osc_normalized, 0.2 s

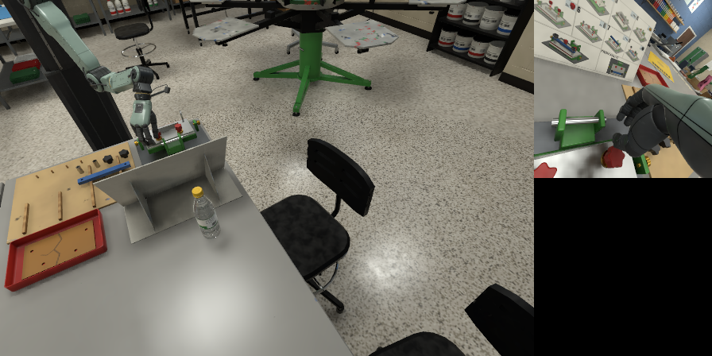R 685 96 999, 0 0 -100, 65 -76 0, 27, tips 21 37 147, 31 82 150, 8 83 150, -13 49 77. Base. Camera 1830 -143 1747, -57 42 -71, 64 76 -7

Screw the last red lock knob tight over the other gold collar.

[-0.009, -0.017, 0.003, 0.000, 0.000, 0.000, 0.45, -0.009, -0.013, 0.002, 0.000, 0.000, 0.000, 0.000, 0.000, 0.000, 0.000, 0.000, 0.000, 0.000, 0.000, 0.000]
